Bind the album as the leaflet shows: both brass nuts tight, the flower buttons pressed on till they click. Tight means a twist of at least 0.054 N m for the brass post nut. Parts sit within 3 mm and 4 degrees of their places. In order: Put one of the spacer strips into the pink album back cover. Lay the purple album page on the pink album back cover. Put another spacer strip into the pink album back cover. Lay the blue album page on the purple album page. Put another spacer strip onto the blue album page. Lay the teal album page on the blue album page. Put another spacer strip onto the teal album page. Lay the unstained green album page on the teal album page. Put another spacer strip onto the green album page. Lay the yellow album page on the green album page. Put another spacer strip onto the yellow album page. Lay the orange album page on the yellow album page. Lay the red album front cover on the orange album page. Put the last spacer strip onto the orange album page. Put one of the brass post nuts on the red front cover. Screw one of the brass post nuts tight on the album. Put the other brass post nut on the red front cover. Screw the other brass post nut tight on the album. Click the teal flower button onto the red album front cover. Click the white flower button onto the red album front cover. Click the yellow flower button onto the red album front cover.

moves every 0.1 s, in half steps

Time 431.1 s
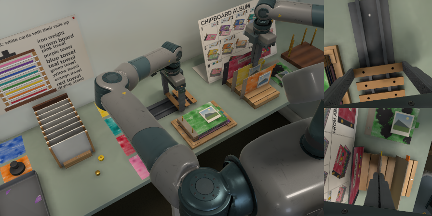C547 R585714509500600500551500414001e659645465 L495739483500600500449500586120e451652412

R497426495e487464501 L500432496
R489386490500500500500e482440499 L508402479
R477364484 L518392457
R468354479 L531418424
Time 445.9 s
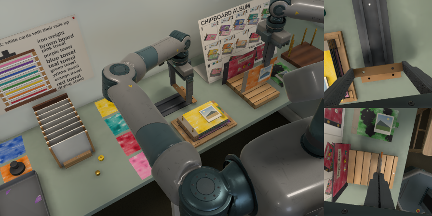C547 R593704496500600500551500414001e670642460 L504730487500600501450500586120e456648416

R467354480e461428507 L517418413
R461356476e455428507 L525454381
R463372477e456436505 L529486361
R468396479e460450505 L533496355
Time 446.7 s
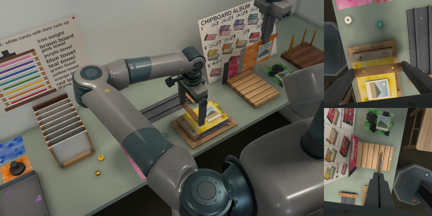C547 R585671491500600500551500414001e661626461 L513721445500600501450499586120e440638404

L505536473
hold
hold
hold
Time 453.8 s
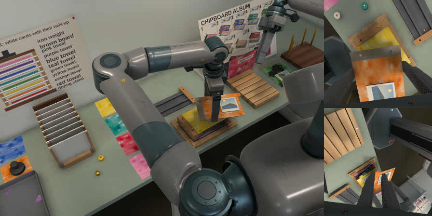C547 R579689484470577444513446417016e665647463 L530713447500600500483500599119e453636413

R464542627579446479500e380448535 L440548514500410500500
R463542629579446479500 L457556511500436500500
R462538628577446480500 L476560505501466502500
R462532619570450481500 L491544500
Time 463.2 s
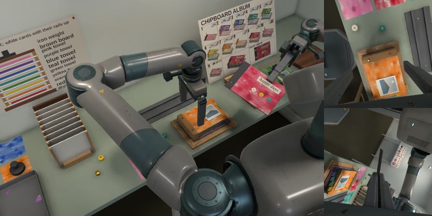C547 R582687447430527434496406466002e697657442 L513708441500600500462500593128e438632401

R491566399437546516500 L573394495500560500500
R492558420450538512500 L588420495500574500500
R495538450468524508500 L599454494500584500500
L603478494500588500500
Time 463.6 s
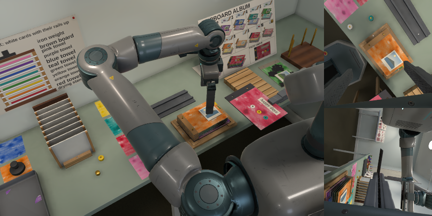C547 R581697433415501448500400498002e708666429 L528692440500600501503499600128e449624407

L604494492500590500500
R498500496 L605502494500590500500
L607504493500590500500e592512552
L604506492500588500500
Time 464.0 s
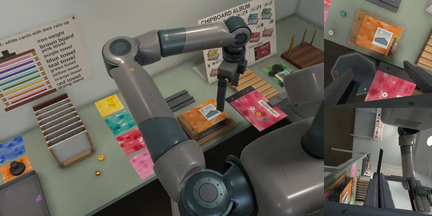C547 R580698432414500449500400500002e708666429 L547692440500600500555500583128e465626417

L596504493500580500500
L581504494500568500500
L551502496502542499500
L522502496501520497500
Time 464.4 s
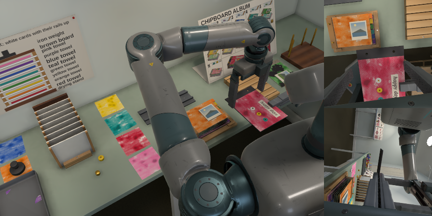C547 R581698432414500449500400500002e708666429 L561693439499600500585501553128e478627423

hold
L498498496
hold
hold
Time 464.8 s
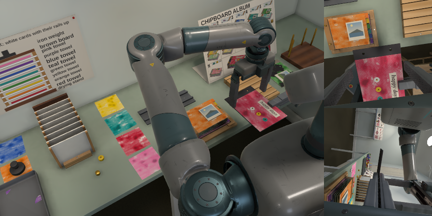C547 R580698432414500449500400500002e708666429 L562693439500600500586500551128e478628423

hold
L502510499
L504524500
L504532498
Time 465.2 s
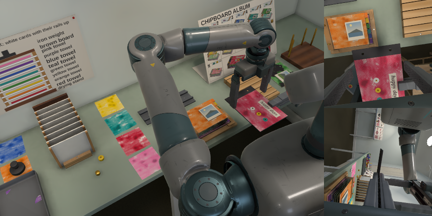C547 R580698432414500449500400500002e708666429 L563695439500600500586500551128e479629424

L502528499501500502500
L499518498
L498510496
hold
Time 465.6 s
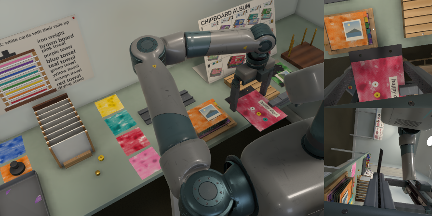C547 R580698432414500449500400500002e708666429 L563699440500600500586500551128e480631424

L498500496500500500490
L499498498
hold
hold
hold
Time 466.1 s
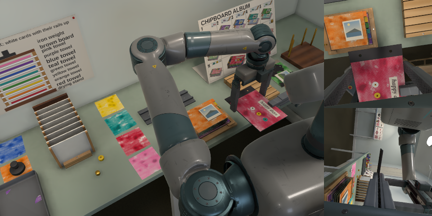C547 R580698432414500449500400500002e708666429 L563699439500600500586500551125e480632424

L499498498500500500504
R498498496500500500515
R498498496500500500514
L498498496
hold
R504498500
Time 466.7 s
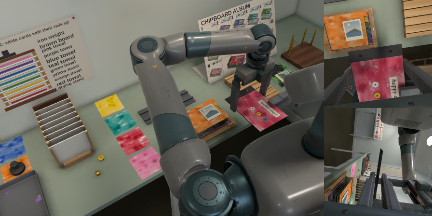C547 R580698432414499449500400500016e708666429 L563699439499600500586501551125e480632424

R529498515
R556494531504496500500 L493498499
R568480542520482500500 L462500498500496500500
R561462542539466500500 L426504501500486500500
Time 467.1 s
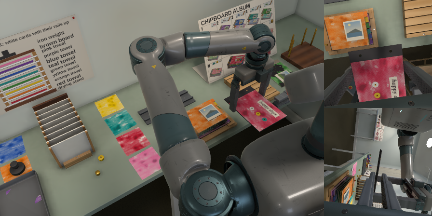C547 R588697436415501447501400497016e710664427 L561699439499600500586501551125e478632424

R537446533557452500500e460468556 L406514506501458497500
R514442525566442500500 L407526514499428498500
R502448519571438501500 L420536517500410500500e442508474
R502460519571438501500 L430538519500402500500
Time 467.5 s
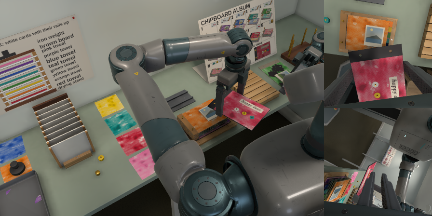C547 R593688442435524428508408462016e702659437 L546703442500600500562500578125e464634419

R504478522571438501500 L434538519501400502500
R502494523571438501500 L434538519500400500500
R499512527571438501500 L432538520500400500500
R498528529571438501500e431462551 L432540520500402500500
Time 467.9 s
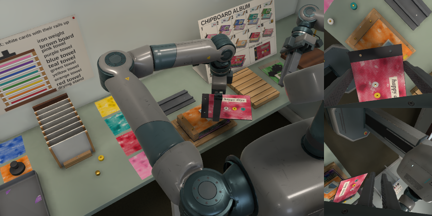C547 R594686446460552425525428436016e689653449 L536710445500600500514500599125e455636414

R498538534571438501500 L435542521502404499500
R499542536571438501500 L440546519502410499500
R498542538571438501500 L458556510502436499500
R496542539571440501500 L476560505500466500500
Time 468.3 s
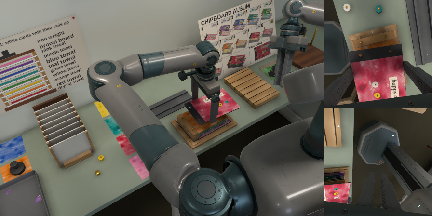C547 R594694453487584447556462426016e680647455 L524719449501600500454500589125e449641410

R495540542571440501500 L491544500501488502500
R493538543571440501500e483484510 L497522499
R492532539564446501500
R491524533555454501500
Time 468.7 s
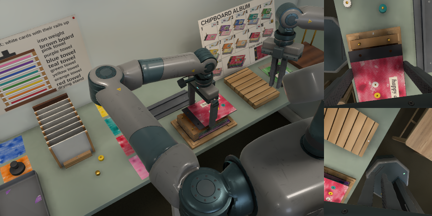C547 R593701461499599484581491442016e676644457 L523725450500600500449500586125e448645411

R494514520536470501500 L499498498
hold
hold
hold
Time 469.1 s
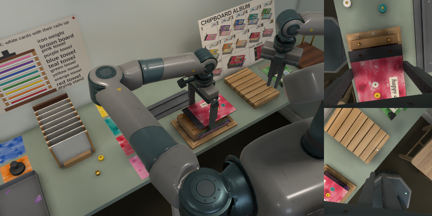C547 R592703464500600500588500453016e676644457 L523725450500600500449500586125e448645411

hold
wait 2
L478498486
L460500475e466496474
L460500475
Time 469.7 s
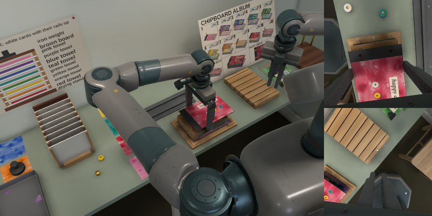C547 R592703464500600499588500452016e676644457 L519725447500600500449499586125e446644409

L477502484
L493506494
L499512498
L502514499
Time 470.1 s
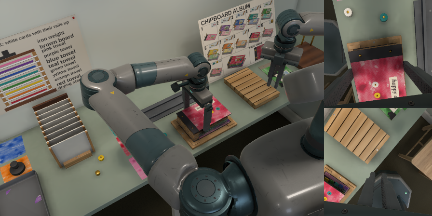C547 R592703464500600499588500452016e676644457 L517727446500600500449500586125e443645407

L501512497
hold
L498502496500500500515
hold
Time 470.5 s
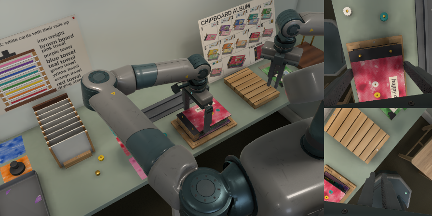C547 R592703464500600500588500452016e676644457 L517728446500600500449500586128e444646407

L499496498
L499482498
L498464496500500500460
L487446491500500500460
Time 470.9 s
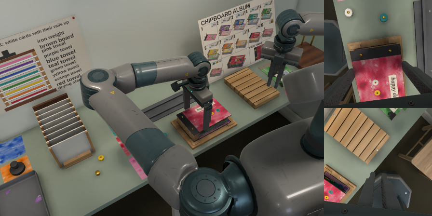C547 R592703464500600499588500452016e676644457 L517726446500600500449500586120e443644407

L469438481500496500460
L433452465500476500460
L400476445499454498460
L376492431499434498482e403494395
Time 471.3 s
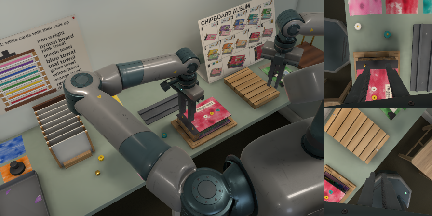C547 R592703464500600499588500452016e676644457 L505718440500600500435500576032e435640399

L370498428500420500500
L370498428500412500500
L371498429500406500500
L368500429498402501500
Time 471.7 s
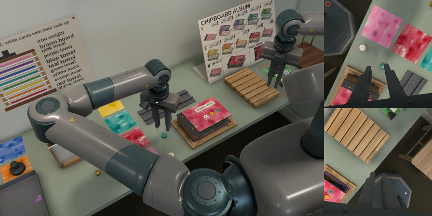C547 R592703464500600499588500452016e676644457 L482718428501600501405500532032e418640376

L368500429498398501500e438506366
L370500428498396501500e445506360
L372498427498396501500e456508362
L371498429498398501500
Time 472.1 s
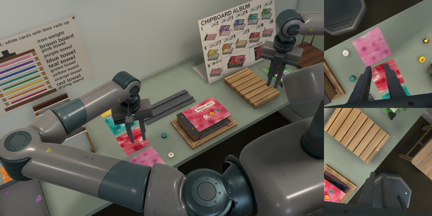C547 R592703464500600500588500452016e676644457 L459718415501600500405501470032e407641351

L371500429498402501500
R500498500 L371498429498406501500
L373500429499412503500
L379510432499422503500
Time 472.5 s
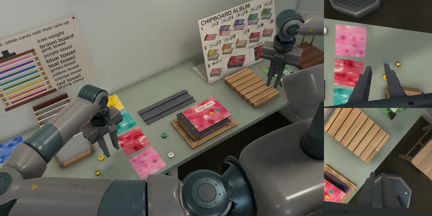C547 R591703464500600500588500452016e676645457 L436718403501600500436501423032e404645327

L391526440499436503500
L425554457501460502500
L459578477e503518477
L487586491e501512502
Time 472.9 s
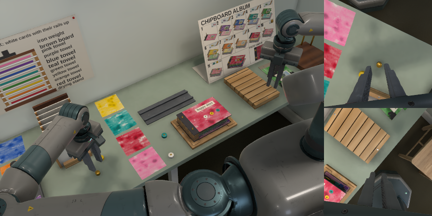C547 R591703464500600500588500452016e676645457 L423728396501600500456501410032e404650314

L497578497
L501550497
L501524497500500500500
L502504499
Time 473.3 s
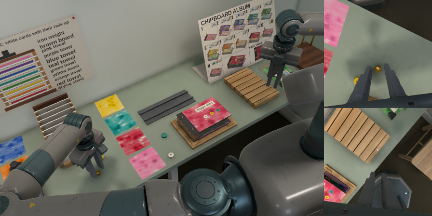C547 R591703464500600500588500452016e676645457 L423737396500600500456500410032e404651315

hold
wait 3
L504496500
hold
L504496500
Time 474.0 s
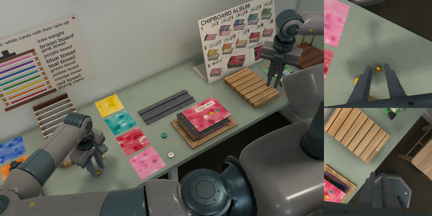C547 R591703464500600500588500452016e676645457 L423737396500600500456500410032e404651315

hold
hold
hold
L496506500
L492516502
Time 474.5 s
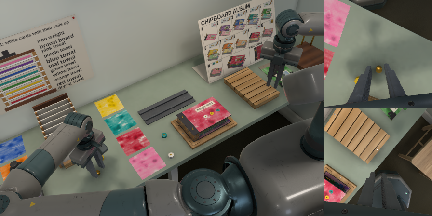C547 R592703464500600500588500452016e676645457 L423737396500600500456500410032e404651315

L492522502
L496520500
L500512500
L502506499
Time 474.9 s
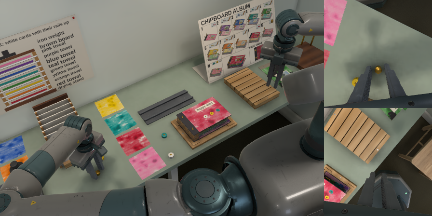C547 R591703464500600500588500452016e676645457 L422741397501600500456500410032e404652316

hold
L501500497500500500478
hold
hold
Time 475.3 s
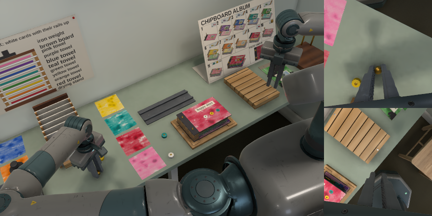C547 R591703464500600500588500452016e676645457 L422741397501600500456500410017e404652316

hold
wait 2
L502490499
L502460499
L503422501
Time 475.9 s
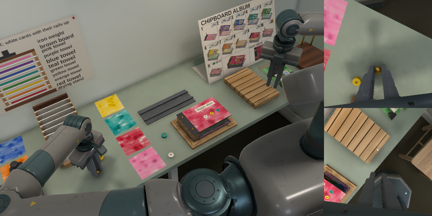C547 R591703464500600500588500452016e676645457 L422738397500600500456500410017e404652316

L512384503501498502500
L531372510500494500500
L571400525498490501500e498470549
L611442539497486499500e499470589
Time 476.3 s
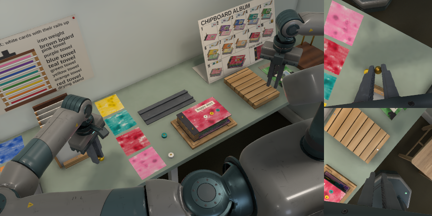C547 R591703464500600500588500452016e676645457 L427720399500600501459501409017e404648316

L638478551498482501500e501470616
L649492555500480500500e509470630
L651498556501480497500
L650498554501478497500
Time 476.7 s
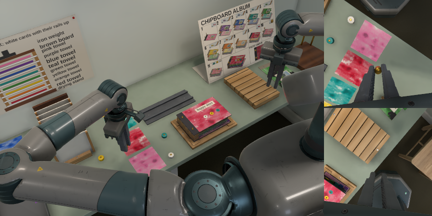C547 R592703464500600500588500452016e676645457 L454718409499600500471500404017e405643338

L652496553501478497500
L652498553499478498500
L651500556499478498500e560480659
L651498556501478497500
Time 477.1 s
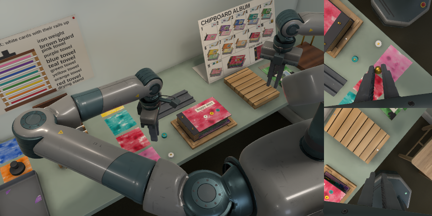C547 R592703464500600500588500452016e676645457 L481717420500600499484499401017e413639365

L651498556502478499500
L650500552502480499500
L646498554502480499500e601492634
L635502550501484497500e602492616
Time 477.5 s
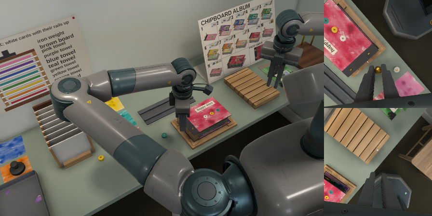C547 R592703464500600500588500452016e676644457 L507718429499600500497500400017e429637391

L600522536501488497500e578508583
L559540519e550528552
L522536505
hold
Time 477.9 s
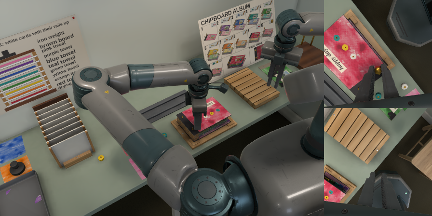C547 R592703464500600500588500452016e676645457 L517723433500600500500500400017e440639403

hold
L499500498
hold
hold
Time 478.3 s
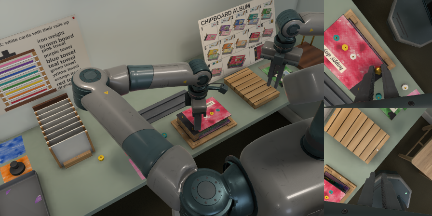C547 R592703464500600500588500452016e676644457 L517723433500600500500500400017e439640403

hold
L497498497
hold
L497500497
hold
